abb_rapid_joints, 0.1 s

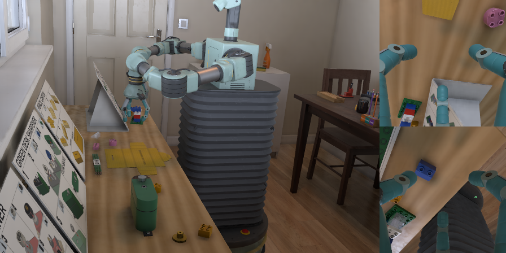R joints 86 72 -95 116 -125 100 8, 399 -382 78, -1 0 -100, -99 -10 1, 76, tips 0 -46 147, 40 23 147, -40 23 147. L joints 79 31 -78 106 -140 118 76, 486 120 106, 4 -2 -100, 73 68 2, 76, tips 0 46 147, 40 -23 147, -40 -23 146. Torso joints 257. Base. Camera 685 1840 598, -25 -92 -29, -97 24 7
T_ROB_R: MoveAbsJ [85.8,72.1,-94.7,116.5,-125.5,99.7,8.2], vmax, fine, tool0;
T_ROB_R: g_MoveTo 76.3;
T_ROB_R: Set_thumb [0.0,-46.2,146.8];
T_ROB_R: Set_index [39.9,23.3,146.8];
T_ROB_R: Set_middle [-39.8,23.2,146.5];
T_ROB_L: MoveAbsJ [78.8,31.2,-78.4,105.8,-140.0,118.3,75.8], vmax, fine, tool0;
T_ROB_L: g_MoveTo 76.1;
T_ROB_L: Set_thumb [0.0,46.4,146.6];
T_ROB_L: Set_index [39.5,-23.0,146.6];
T_ROB_L: Set_middle [-39.7,-23.4,146.5];
Set_torso [256.8];
Set_base [0.0,0.0,0.0];

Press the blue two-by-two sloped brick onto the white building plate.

T_ROB_R: g_MoveTo 76.5;
T_ROB_R: Set_thumb [0.0,-46.5,147.3];
T_ROB_R: Set_index [40.2,23.5,146.8];
T_ROB_R: Set_middle [-40.0,23.5,146.6];
T_ROB_L: MoveAbsJ [77.7,28.7,-77.1,95.6,-141.8,116.2,79.0], vmax, fine, tool0;
T_ROB_L: g_MoveTo 76.4;
T_ROB_L: Set_thumb [0.0,46.1,146.6];
T_ROB_L: Set_index [39.5,-23.4,146.7];
T_ROB_L: Set_middle [-39.8,-23.4,146.4];
Set_base [0.0,0.2,0.0];
